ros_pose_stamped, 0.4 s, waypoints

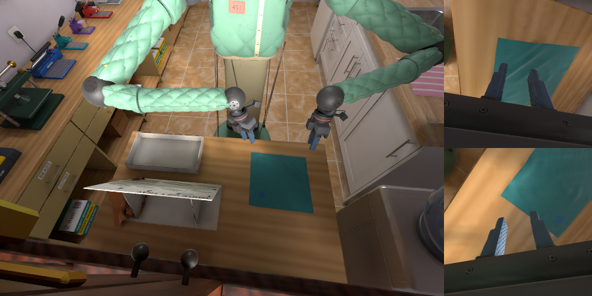R 519 40 132, 18 32 -93, 56 74 36, 36. L 526 303 130, 32 -4 -95, 95 -1 32, 33. Base. Camera 1025 19 868, -52 -10 -85, -11 99 -5
right_pose: {position: {x: 0.5190, y: 0.0397, z: 0.1323}, orientation: {x: 0.308, y: 0.933, z: 0.182, w: 0.036}}
right_gripper: {position: 0.0358}
left_pose: {position: {x: 0.5257, y: 0.3034, z: 0.1303}, orientation: {x: 0.704, y: 0.691, z: 0.101, w: 0.128}}
left_gripper: {position: 0.0327}
base: {forward: 0.0000, left: 0.0000, turn_left: 0.000}

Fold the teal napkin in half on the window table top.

right_pose: {position: {x: 0.5191, y: 0.0396, z: 0.1324}, orientation: {x: 0.308, y: 0.933, z: 0.182, w: 0.036}}
right_gripper: {position: 0.0329}
left_pose: {position: {x: 0.5256, y: 0.3034, z: 0.1303}, orientation: {x: 0.704, y: 0.691, z: 0.102, w: 0.129}}
base: {forward: -0.0001, left: 0.0000, turn_left: 0.000}
